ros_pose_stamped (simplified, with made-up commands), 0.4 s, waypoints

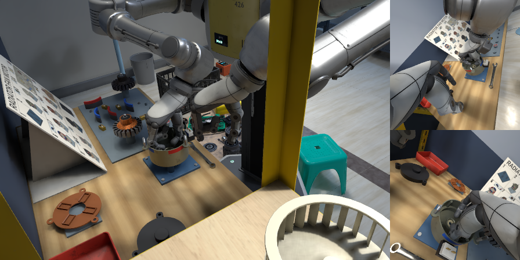R 556 147 55, 3 0 -100, 98 -21 3, 7, tips 17 34 122, 18 68 124, 7 47 79, -11 44 70. L 550 321 165, 0 0 -100, -58 82 0, 31, tips 13 -18 134, 16 -83 135, 7 -47 80, -11 -44 71. Base. Camera 930 704 553, -53 -63 -56, -72 69 -8
right_pose: {position: {x: 0.5555, y: 0.1472, z: 0.0552}, orientation: {x: 0.778, y: 0.628, z: 0.011, w: 0.011}}
right_gripper: {position: 0.0073}
right_thumb: {thumb_x: 0.0170, thumb_y: 0.0343, thumb_z: 0.1219}
right_index: {index_x: 0.0184, index_y: 0.0684, index_z: 0.1236}
right_middle: {middle_x: 0.0070, middle_y: 0.0472, middle_z: 0.0792}
right_ring: {ring_x: -0.0110, ring_y: 0.0436, ring_z: 0.0703}
left_pose: {position: {x: 0.5502, y: 0.3213, z: 0.1653}, orientation: {x: -0.303, y: 0.953, z: 0.000, w: 0.000}}
left_gripper: {position: 0.0309}
left_thumb: {thumb_x: 0.0133, thumb_y: -0.0182, thumb_z: 0.1337}
left_index: {index_x: 0.0163, index_y: -0.0835, index_z: 0.1354}
left_middle: {middle_x: 0.0070, middle_y: -0.0472, middle_z: 0.0801}
left_ring: {ring_x: -0.0111, ring_y: -0.0438, ring_z: 0.0711}
base: {forward: 0.0000, left: 0.0000, turn_left: 0.000}

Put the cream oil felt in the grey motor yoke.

right_pose: {position: {x: 0.5566, y: 0.1481, z: 0.0903}, orientation: {x: 0.778, y: 0.628, z: 0.007, w: 0.011}}
right_gripper: {position: 0.0099}
right_thumb: {thumb_x: 0.0170, thumb_y: 0.0312, thumb_z: 0.1220}
right_index: {index_x: 0.0184, index_y: 0.0683, index_z: 0.1235}
right_middle: {middle_x: 0.0070, middle_y: 0.0473, middle_z: 0.0794}
right_ring: {ring_x: -0.0110, ring_y: 0.0433, ring_z: 0.0707}
left_pose: {position: {x: 0.5498, y: 0.3215, z: 0.1656}, orientation: {x: -0.303, y: 0.953, z: 0.000, w: 0.001}}
left_gripper: {position: 0.0306}
left_thumb: {thumb_x: 0.0135, thumb_y: -0.0183, thumb_z: 0.1337}
left_index: {index_x: 0.0165, index_y: -0.0834, index_z: 0.1354}
left_middle: {middle_x: 0.0062, middle_y: -0.0466, middle_z: 0.0799}
left_ring: {ring_x: -0.0111, ring_y: -0.0432, ring_z: 0.0705}
